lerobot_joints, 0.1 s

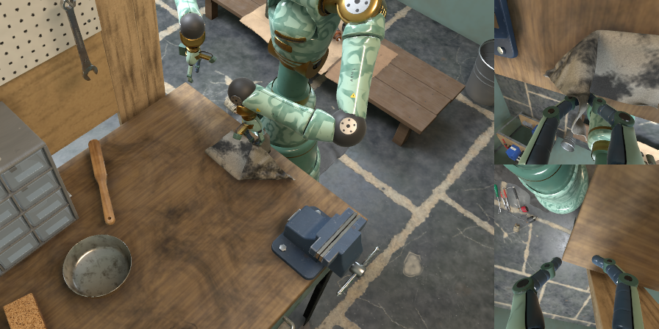R joints 6 56 -35 136 46 -96 30, 225 -190 895, 0 0 -100, 91 42 0, 32, tips 0 -22 96, 0 22 97. L joints 49 34 -71 114 54 -115 166, 295 119 915, -9 31 -95, 5 -95 -31, 0, tips 0 14 96, 0 6 94. Torso joints 458. Camera 919 584 1904, -46 -36 -81, -68 73 6
{"right_j1.pos": 6.0, "right_j2.pos": 56.4, "right_j3.pos": -34.8, "right_j4.pos": 135.7, "right_j5.pos": 46.1, "right_j6.pos": -95.5, "right_j7.pos": 30.1, "right_grip.pos": 39, "right_thumb_x.pos": 0.0, "right_thumb_y.pos": -21.6, "right_thumb_z.pos": 96.2, "right_index_x.pos": 0.0, "right_index_y.pos": 21.6, "right_index_z.pos": 96.8, "left_j1.pos": 49.2, "left_j2.pos": 34.2, "left_j3.pos": -71.4, "left_j4.pos": 114.5, "left_j5.pos": 54.3, "left_j6.pos": -115.1, "left_j7.pos": 165.7, "left_grip.pos": 0, "left_thumb_x.pos": 0.0, "left_thumb_y.pos": 14.3, "left_thumb_z.pos": 95.7, "left_index_x.pos": 0.0, "left_index_y.pos": 5.9, "left_index_z.pos": 93.8, "t1.pos": 458.1}

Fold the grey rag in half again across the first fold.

{"right_j1.pos": 6.0, "right_j2.pos": 56.4, "right_j3.pos": -34.9, "right_j4.pos": 135.7, "right_j5.pos": 46.0, "right_j6.pos": -95.5, "right_j7.pos": 30.1, "right_grip.pos": 39, "right_thumb_x.pos": 0.0, "right_thumb_y.pos": -21.5, "right_thumb_z.pos": 96.2, "right_index_x.pos": 0.0, "right_index_y.pos": 21.7, "right_index_z.pos": 96.8, "left_j1.pos": 47.2, "left_j2.pos": 39.7, "left_j3.pos": -70.0, "left_j4.pos": 116.1, "left_j5.pos": 53.2, "left_j6.pos": -108.7, "left_j7.pos": 161.7, "left_grip.pos": 0, "left_thumb_x.pos": 0.0, "left_thumb_y.pos": -0.6, "left_thumb_z.pos": 89.4, "left_index_x.pos": 0.0, "left_index_y.pos": 21.9, "left_index_z.pos": 80.8, "t1.pos": 458.1}
